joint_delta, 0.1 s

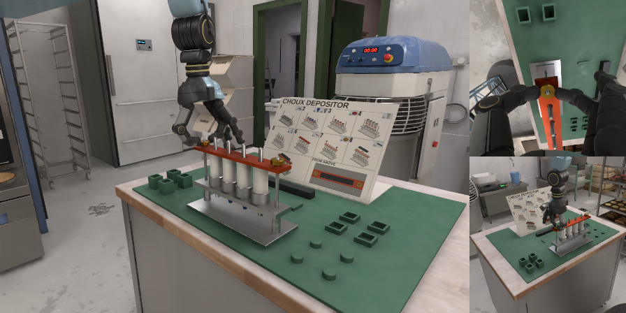R joints -34 53 -8 116 21 11 30, 568 259 1088, 5 -1 -100, 94 -35 5, 23, tips 0 -25 158, 30 95 176, 0 22 159, -30 98 175. Torso joints 894. Camera -15 -260 1277, 78 56 -28, 58 -82 -2

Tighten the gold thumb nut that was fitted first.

R504502504499491496488501t500500500i500500500m500500500r500500500
